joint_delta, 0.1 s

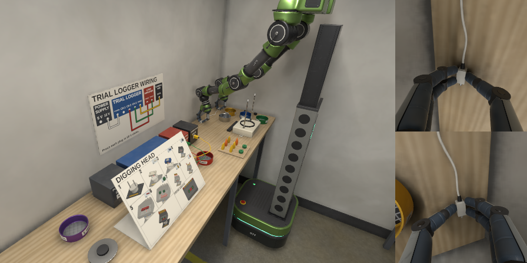R joints -1 31 41 -1 -97 -1, 612 -217 20, 26 0 -97, 96 4 26, 14, tips 0 -16 145, 12 15 147, -12 15 147. L joints -12 31 41 5 -96 14, 600 108 20, 26 2 -97, -97 -3 -26, 12, tips 0 15 144, 12 -14 146, -12 -14 146. Torso joints 805. Base. Camera -207 1487 766, 46 -75 -47, -84 -54 4

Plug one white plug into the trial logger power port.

R500499499500503500486t500527486i500479490m500480491 L499501497500502501488t500472484i500523489m500522489 B500500500
